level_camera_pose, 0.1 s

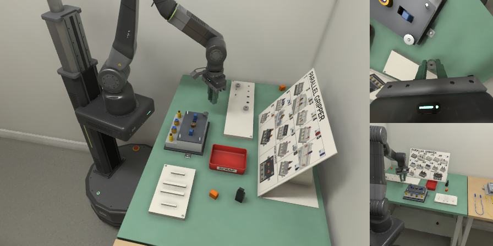R 114 680 882, 1 100 0, -47 0 88, 22. Base. Camera 774, 0 68 73, 100 1 0
R529670471501600500453500588022 B500500500

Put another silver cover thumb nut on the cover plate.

R520668466500600500431500572000
